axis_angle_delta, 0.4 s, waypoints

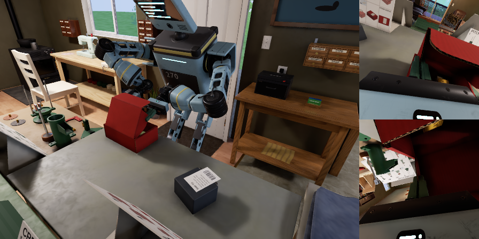R 498 -118 949, 95 -9 -31, 12 99 5, 2. L 499 85 947, 95 7 -32, 10 -99 6, 2. Base. Camera 1121 714 1424, -72 -50 -48, -58 82 2

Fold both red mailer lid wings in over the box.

right position: -0.6 -0.1 -1.1; rotation: -0.11 -0.99 0.08 6.1; gripper: 0.4
left position: -0.6 0.3 -1.1; rotation: 0.11 -0.99 0.00 5.7; gripper: 0.3
base: 0.0 0.0 0.0
